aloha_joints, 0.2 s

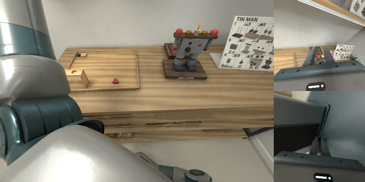R joints 26 -5 -126 66 -98 69 -16, -26 -2 294, -69 -30 -66, 66 9 -74, 13. L joints 139 49 -88 119 -103 93 105, 587 265 1279, 87 10 -48, 35 -81 46, 35. Torso joints 545. Base. Head 36 51. Camera 114 47 1264, 51 37 -78, 59 -81 0
[2.420, 0.859, -1.540, 2.084, -1.798, 1.617, 1.839, 0.27, 0.461, -0.080, -2.194, 1.159, -1.706, 1.207, -0.274, 0.10, 0.545, 0.000, 0.000, 0.000, 0.634, 0.888]

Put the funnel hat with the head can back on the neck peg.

[2.420, 0.859, -1.540, 2.084, -1.797, 1.617, 1.839, 0.27, 0.460, -0.082, -2.194, 1.154, -1.704, 1.209, -0.277, 0.06, 0.545, 0.000, 0.000, 0.000, 0.633, 0.888]
